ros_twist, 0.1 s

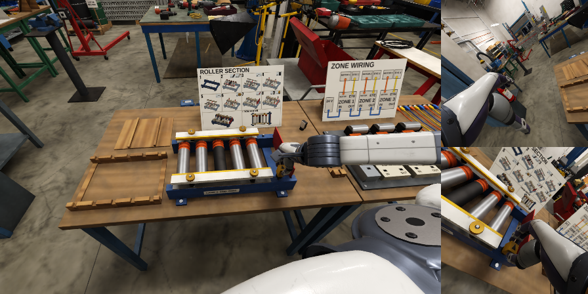R 376 -402 137, 0 1 -100, 93 -36 0, 21, tips 15 28 124, 23 65 125, 6 64 125, -10 43 56, -22 42 50. L 441 395 484, 42 0 -91, -91 0 -42, 96, tips 15 12 123, 21 -106 124, 4 -106 125, -13 -107 122, -28 -104 102. Base. Camera 122 -36 653, 61 -31 -72, -45 -89 0

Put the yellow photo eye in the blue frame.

right_twist: {linear: {x: -0.001, y: 0.009, z: -0.005}, angular: {x: -0.02, y: -0.03, z: 0.09}}
right_gripper: {position: 0.007}
right_thumb: {thumb_x: 0.000, thumb_y: 0.000, thumb_z: 0.000}
right_index: {index_x: 0.000, index_y: 0.000, index_z: 0.000}
right_middle: {middle_x: 0.000, middle_y: 0.000, middle_z: 0.000}
right_ring: {ring_x: 0.000, ring_y: 0.000, ring_z: 0.000}
right_little: {little_x: 0.000, little_y: 0.000, little_z: 0.000}
left_twist: {linear: {x: 0.000, y: 0.000, z: 0.000}, angular: {x: 0.00, y: 0.00, z: 0.00}}
left_gripper: {position: 0.096}
left_thumb: {thumb_x: 0.000, thumb_y: 0.000, thumb_z: 0.000}
left_index: {index_x: 0.000, index_y: 0.000, index_z: 0.000}
left_middle: {middle_x: 0.000, middle_y: 0.000, middle_z: 0.000}
left_ring: {ring_x: 0.000, ring_y: 0.000, ring_z: 0.000}
left_little: {little_x: 0.000, little_y: 0.000, little_z: 0.000}
cmd_vel: {linear: {x: 0.000, y: 0.000}, angular: {z: 0.00}}
